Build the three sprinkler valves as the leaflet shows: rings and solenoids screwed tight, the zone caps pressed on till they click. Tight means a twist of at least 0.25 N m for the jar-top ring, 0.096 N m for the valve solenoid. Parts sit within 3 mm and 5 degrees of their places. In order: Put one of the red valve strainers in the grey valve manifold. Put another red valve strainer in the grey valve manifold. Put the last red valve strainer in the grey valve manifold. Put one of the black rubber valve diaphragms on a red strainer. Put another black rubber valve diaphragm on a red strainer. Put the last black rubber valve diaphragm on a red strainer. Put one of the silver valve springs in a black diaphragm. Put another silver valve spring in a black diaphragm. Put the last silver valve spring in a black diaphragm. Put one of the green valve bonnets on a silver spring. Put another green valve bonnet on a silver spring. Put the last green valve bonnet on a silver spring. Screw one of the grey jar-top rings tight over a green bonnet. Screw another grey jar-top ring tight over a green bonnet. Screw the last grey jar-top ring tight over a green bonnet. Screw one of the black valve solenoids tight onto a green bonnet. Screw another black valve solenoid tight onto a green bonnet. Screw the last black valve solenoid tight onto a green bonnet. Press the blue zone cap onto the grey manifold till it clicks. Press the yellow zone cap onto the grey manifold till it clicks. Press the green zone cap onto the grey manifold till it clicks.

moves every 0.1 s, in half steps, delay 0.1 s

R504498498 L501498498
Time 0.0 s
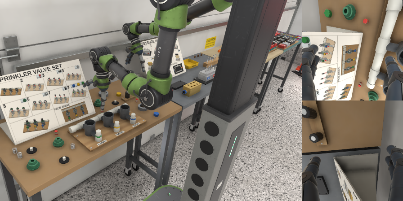C530 R491665639500600500427500568126t500425646i512574647m488574647e537578596 L445665530465588533564548440126t500575645i512426647m488426647e516619464

hold
hold
R502496497
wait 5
L503500499t500499500i500501500m500501500
L502500504499506502500t500491500i500509500m500509500
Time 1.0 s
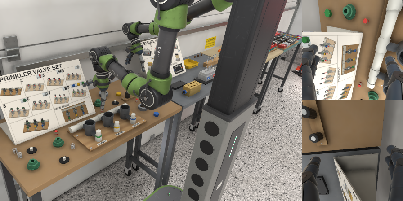C530 R491665639500600500427500568126t500425646i512574647m488574647e537578596 L445665530465588533564548440126t500575645i512426647m488426647e516619464

L502502508499512502500t500488500i500512500m500512500
L500504512498518503500t500489500i500511500m500511500
L500506516497524505500t500489500i500511500m500511500
L501508522496530507500t500489500i500511500m500511500
L502508524496536507500t500489500i500511500m500511500
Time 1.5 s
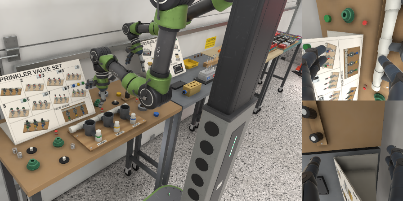C530 R491665639500600500427500568126t500425646i512574647m488574647e537578596 L445666533467587536555548432096t500557646i512444647m488444647e515618465

L503510527495540509500t500489500i500511500m500511500
L504510525493542508500t500489497i500511496m500511496
L506510526492542507500t500489493i500511492m500511492
L508510526492542507500t500488486i500513485m500513485
L508510523492542507500t500488486i500512487m500512487
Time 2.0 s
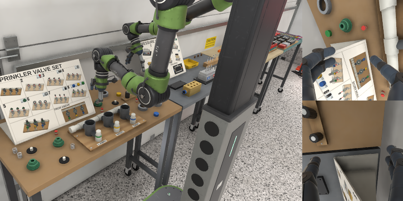C530 R491665639500600500427500568126t500425646i512574647m488574647e537578596 L445668538473588540533547418063t500541641i512461641m488461641e514618467

L509510521492542507500t500489491i500511492m500511492
L510510519490542506500t500501500i500499500m500499500
L510510519490542506500t500495497i500504498m500504498
L511510518488542505500t500498498i500504499m500504499
L512510516488542505500t500498498
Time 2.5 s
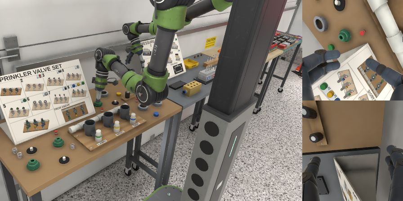C530 R491665639500600500427500568126t500425646i512574647m488574647e537578596 L447670543482590541505542409041t500530630i512472631m488472631e512618469

L511510513485542505500t500499500i500501500m500501500
L511510513485542505500t500491497i500505498m500505498
L509510512485542505500t500497500i500501500m500501500
L510510510486540504500t500497499i500503499m500503499
L511510509485540503500t500502502i500499501m500499501
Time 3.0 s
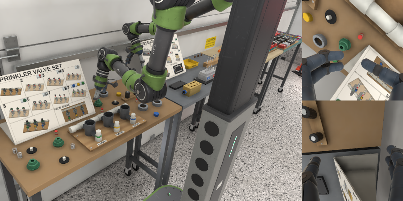C530 R491665639500600500427500568126t500425646i512574647m488574647e537578596 L449673546490593536476532409031t500524628i512477630m488477630e511618472

L509508508485540503500
L509508505484540504500
L509508505484540504500
L510508503482540503500
L508506502480540502500
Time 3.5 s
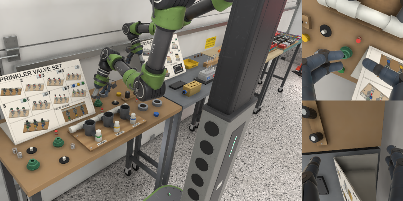C530 R491665639500600500427500568126t500425646i512574647m488574647e537578596 L451675547497596526450521416033t500526630i512476630m488476630e510617475

L508504502480538502500
L506504501480538502500
L504504500482536503500
L505502499482534503500
L505502499482530503500
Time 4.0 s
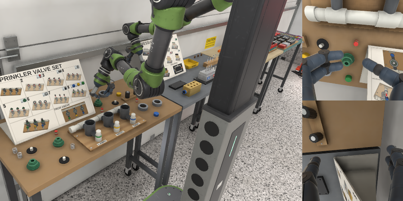C530 R491665639500600500427500568126t500425646i512574647m488574647e537578596 L452676548501599513429510431033t500526630i512476630m488476630e509617478

L504500498485526503500
L503498499487522502500
L504498498490518501500
L502498497492514502500
L502498497492512502500
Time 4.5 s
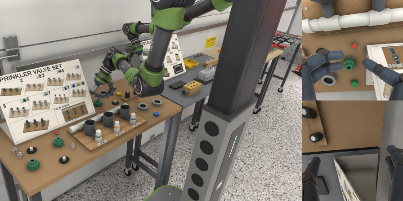C530 R491665639500600500427500568126t500425646i512574647m488574647e537578596 L453676547501600503418502443033t500526630i512476630m488476630e509616480

hold
hold
L501498498500502500500
hold
hold
L501500498
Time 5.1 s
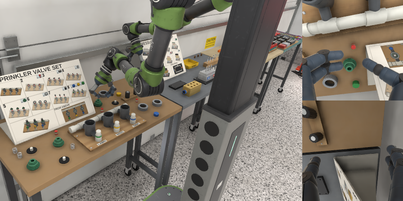C530 R491665639500600500427500568126t500425646i512574647m488574647e537578596 L453676547500600500415500447033t500526630i512476630m488476630e509616480

Lt500502502i500497502m500497502
Lt500513511i500487511m500487511
Lt500530517i500470517m500469517
Lt500541513i500463514m500463514
Lt500534505i500468506m500469506
hold
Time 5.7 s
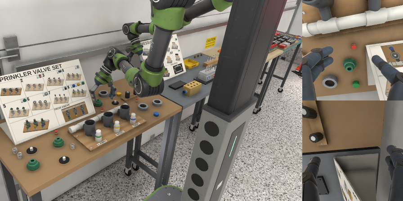C530 R491665639500600500427500568126t500425646i512574647m488574647e537578596 L453677547500600500415500447090t500555646i512448647m488447647e509616480

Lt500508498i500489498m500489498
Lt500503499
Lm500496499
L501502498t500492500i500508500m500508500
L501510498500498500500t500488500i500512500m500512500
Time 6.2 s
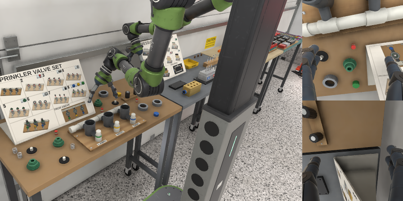C530 R491665639500600500427500568126t500425646i512574647m488574647e537578596 L453677547500600500415500447126t500575645i512427647m488427647e509616480

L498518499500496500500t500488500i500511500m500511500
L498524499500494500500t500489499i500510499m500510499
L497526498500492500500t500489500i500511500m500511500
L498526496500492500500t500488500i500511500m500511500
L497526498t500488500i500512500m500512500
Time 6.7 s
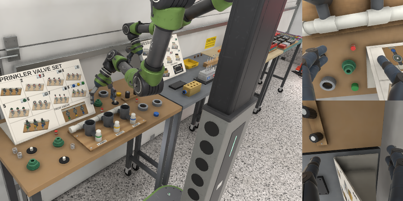C530 R491665639500600500427500568126t500425646i512574647m488574647e537578596 L452680547500600500417500445096t500557645i512444647m488444647e508616481

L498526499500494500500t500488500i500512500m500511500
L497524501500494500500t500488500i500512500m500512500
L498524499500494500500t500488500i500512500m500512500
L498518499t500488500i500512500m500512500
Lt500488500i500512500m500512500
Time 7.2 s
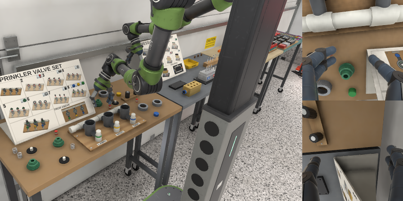C530 R491665639500600500427500568126t500425646i512574647m488574647e537578596 L452686548500600500419500441060t500539646i512462647m488461647e507615483

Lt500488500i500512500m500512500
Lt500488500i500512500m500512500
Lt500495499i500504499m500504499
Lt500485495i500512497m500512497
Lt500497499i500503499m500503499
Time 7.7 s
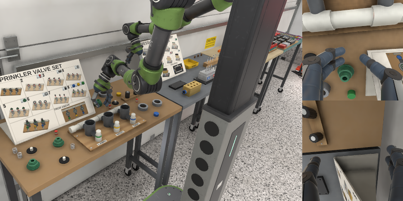C530 R491665639500600500427500568126t500425646i512574647m488574647e537578596 L451687548500600500420500440027t500522645i512478647m488478647e507615483

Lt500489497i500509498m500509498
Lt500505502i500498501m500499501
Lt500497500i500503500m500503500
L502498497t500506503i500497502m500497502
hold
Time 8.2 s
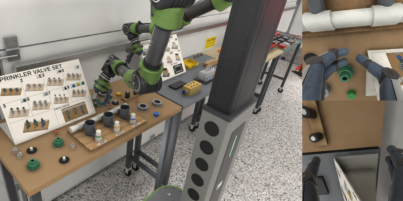C530 R491665639500600500427500568126t500425646i512574647m488574647e537578596 L451687548500600500420500440015t500515644i512484645m488484645e507615483

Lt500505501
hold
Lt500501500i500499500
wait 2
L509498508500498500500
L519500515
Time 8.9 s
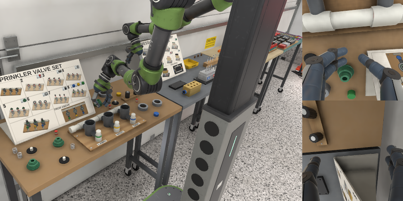C530 R491665639500600500427500568126t500425646i512574647m488574647e537578596 L451687547500600500420500440021t500520646i512482647m488482647e507615483

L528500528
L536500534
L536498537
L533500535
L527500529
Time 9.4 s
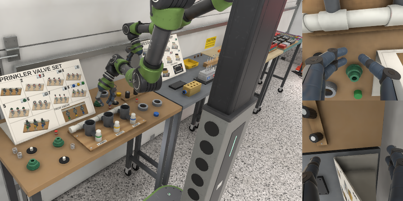C530 R491665639500600500427500568126t500425646i512574647m488574647e537578596 L457687553500600500420500439021t500520646i512482647m488482647e507615487

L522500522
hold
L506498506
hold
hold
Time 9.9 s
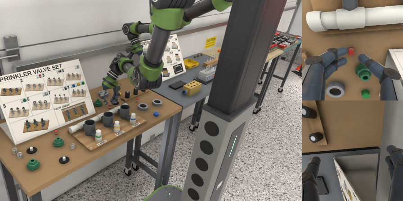C530 R491665639500600500427500568126t500425646i512574647m488574647e537578596 L460687557500600500420500439021t500520646i512482647m488482647e507614490

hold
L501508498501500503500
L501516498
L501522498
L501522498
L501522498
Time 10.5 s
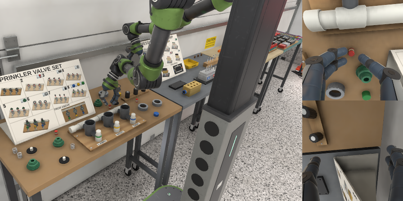C530 R491665639500600500427500568126t500425646i512574647m488574647e537578596 L460690558499600500420499439021t500520646i512482647m488482647e507613490

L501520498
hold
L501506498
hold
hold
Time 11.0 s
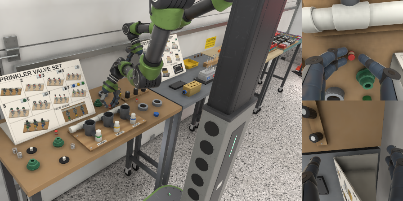C530 R491665639500600500427500568126t500425646i512574647m488574647e537578596 L460693558499600500420499439021t500520646i512482647m488482647e507613491

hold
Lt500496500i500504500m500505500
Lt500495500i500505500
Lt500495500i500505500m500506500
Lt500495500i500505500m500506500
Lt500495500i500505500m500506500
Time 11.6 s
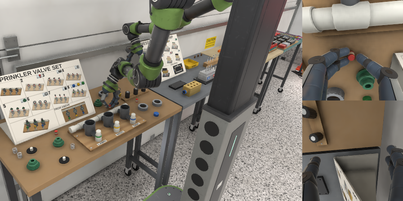C530 R491665639500600500427500568126t500425646i512574647m488574647e537578596 L460693558499600500420499439011t500515646i512486647m488487647e507613491

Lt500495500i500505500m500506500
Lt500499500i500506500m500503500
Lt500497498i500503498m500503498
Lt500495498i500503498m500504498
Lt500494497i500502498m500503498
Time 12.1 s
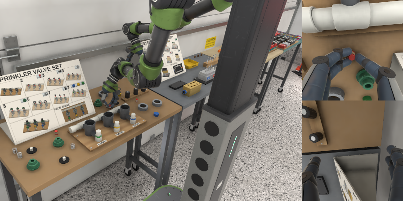C530 R491665639500600500427500568126t500425646i512574647m488574647e537578596 L460693558499600500420499439005t500512646i512490647m488492647e507613491

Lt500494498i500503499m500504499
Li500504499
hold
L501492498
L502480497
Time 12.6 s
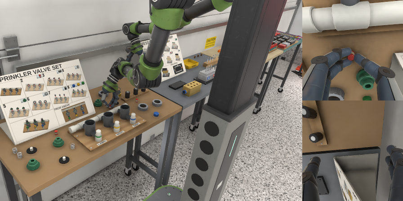C530 R491665639500600500427500568126t500425646i512574647m488574647e537578596 L460693558499600500420499439003t500511645i512489647m488492647e507613491

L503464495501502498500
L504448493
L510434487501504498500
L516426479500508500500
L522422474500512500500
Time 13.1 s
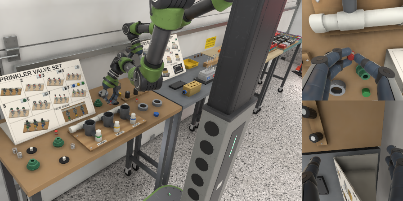C530 R491665639500600500427500568126t500425646i512574647m488574647e537578596 L461684557500600501420500441003t500511645i512489647m488492647e508614488

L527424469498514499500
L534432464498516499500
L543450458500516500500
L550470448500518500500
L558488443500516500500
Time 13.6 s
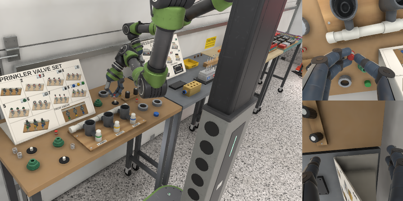C530 R491665639500600500427500568126t500425646i512574647m488574647e537578596 L469671549500600500413500450003t500510645i512489647m488492647e514617476

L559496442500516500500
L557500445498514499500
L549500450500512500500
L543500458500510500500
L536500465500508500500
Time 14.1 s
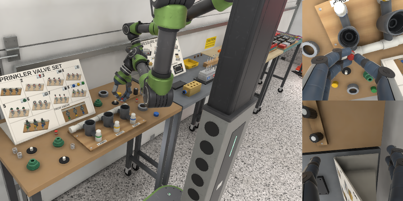C530 R491665639500600500427500568126t500425646i512574647m488574647e537578596 L480670538500600500409500459003t500510645i512489647m488492647e519619462

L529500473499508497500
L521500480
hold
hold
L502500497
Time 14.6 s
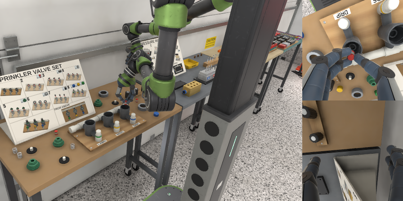C530 R491665639500600500427500568126t500425646i512574647m488574647e537578596 L484670535501600500407501462003t500510645i512489647m488492647e520618457

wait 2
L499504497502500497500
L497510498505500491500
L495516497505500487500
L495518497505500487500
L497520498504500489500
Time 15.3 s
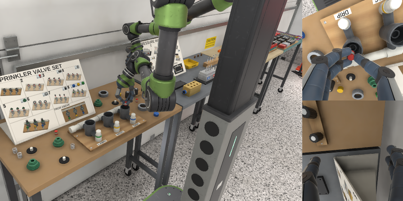C530 R491665639500600500427500568126t500425646i512574647m488574647e537578596 L483672535505600502407505462003t500510645i512489647m488492647e520618457

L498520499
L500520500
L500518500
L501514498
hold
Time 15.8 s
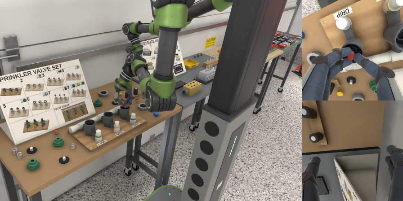C530 R491665639500600500427500568126t500425646i512574647m488574647e537578596 L483676535510599503408510463003t500510645i512489647m488492647e520618457

hold
hold
hold
Lt500497499m500502499
Lt500500499i500501499m500499499
Lt500503500i500498499m500495499
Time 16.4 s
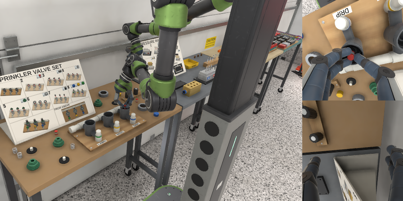C530 R491665639500600500427500568126t500425646i512574647m488574647e537578596 L483677535510599503408510463003t500511645i512489647m488492647e520618457

Lt500504501i500497500m500494500
Lt500504501
Li500498500m500496501
Lt500504501i500499500m500499500
hold
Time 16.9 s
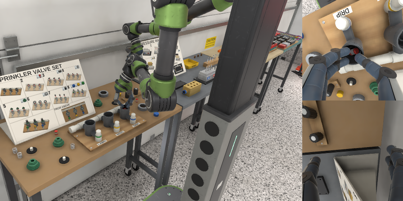C530 R491665639500600500427500568126t500425646i512574647m488574647e537578596 L483677535510599503408510463010t500513645i512486647m488486647e520618457

Lt500504501
hold
Lt500505501
hold
L499498497
L499492497
L498484496t500505501
L499478497t500504501
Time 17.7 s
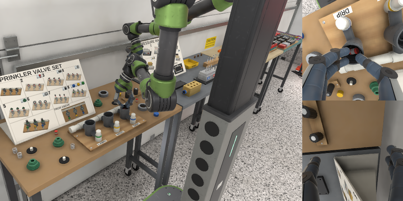C530 R491665639500600500427500568126t500425646i512574647m488574647e537578596 L483677535510599503408510463012t500515645i512486647m488486646e520618457

L499474497
L501476498t500498500
L501480498t500497500
L501486498
Lt500498500
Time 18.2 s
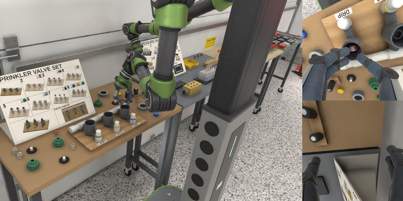C530 R491665639500600500427500568126t500425646i512574647m488574647e537578596 L482672535510599504408510463014t500517646i512486647m488486646e520618457

hold
hold
hold
L512500503t500508500i500492500m500492500
L522500506499498502500t500516500i500484500m500484500
L530500508498498503500t500523500i500477500m500477500
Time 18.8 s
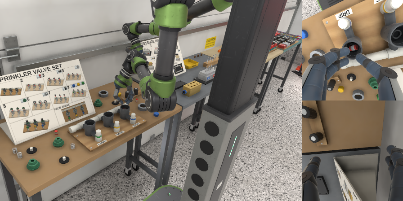C530 R491665639500600500427500568126t500425646i512574647m488574647e537578596 L483671535510599503408510462015t500516646i512485647m488485646e520618457

L533500510499498506500t500526500i500474500m500473500
L535500511499496506500t500527500i500472500m500472500
L535500511499496506500t500527499i500472499m500472499
L535500511497496505500t500527499i500475500m500477500
L535500511497498505500t500520499i500480499m500483500
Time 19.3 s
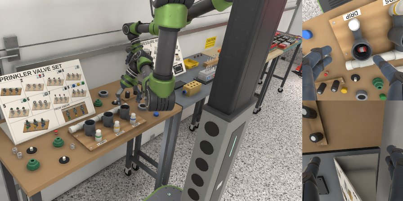C530 R491665639500600500427500568126t500425646i512574647m488574647e537578596 L490672537505600502408506460099t500559646i512442647m488443647e519619458

L535498511497498505500t500512499i500488499m500488499
L534500508497498505500m500493500
L534504508497496505500m500496500
L531510506
L523516504
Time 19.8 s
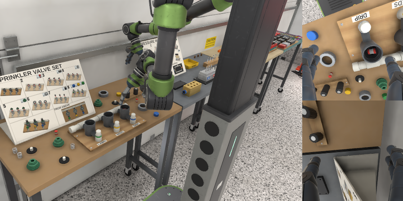C530 R491665639500600500427500568126t500425646i512574647m488574647e537578596 L496672539502600500409502459126t500575645i512426646m488426647e519619460

L515518502
L507514500
L503508499
hold
hold
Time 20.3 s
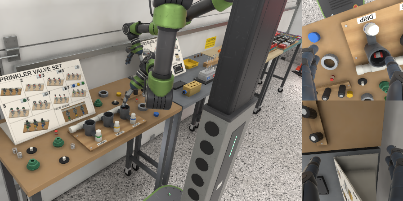C530 R491665639500600500427500568126t500425646i512574647m488574647e537578596 L499675540501600500409501458126t500575645i512426646m488426647e519619461

hold
L501504498
L502508501
L502510501
L500512500
L500512500
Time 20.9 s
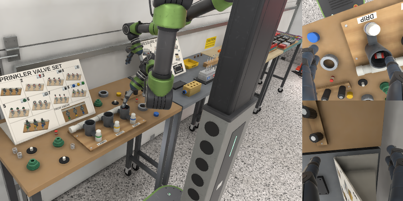C530 R491665639500600500427500568126t500425646i512574647m488574647e537578596 L499676540501600500409501458126t500575645i512426646m488426647e519619461

L500510500
L501508498
L501506498500500500500t500499501
Lt500498501
hold
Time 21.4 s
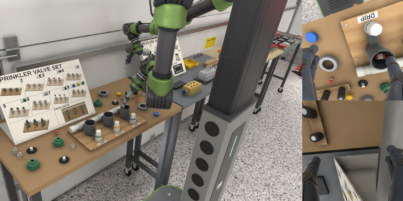C530 R491665639500600500427500568126t500425646i512574647m488574647e537578596 L499678541500600499410500457126t500577645i512426646m488426647e519619462

hold
L499502497t500497502
L501498498
L501496498
L503496499t500497501
Lt500497501
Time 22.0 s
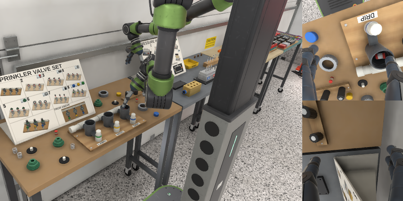C530 R491665639500600500427500568126t500425646i512574647m488574647e537578596 L499677541500600499410500457126t500575646i512426646m488426647e519619462

Lt500499500
Lt500501499
Lt500502499
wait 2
L501500498
L501502498
hold
L501504498
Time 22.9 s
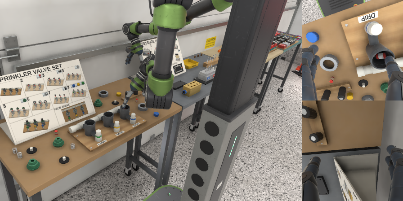C530 R491665639500600500427500568126t500425646i512574647m488574647e537578596 L499677541501600500409500458126t500575646i512426646m488426647e519619462

hold
hold
hold
L503498502
hold
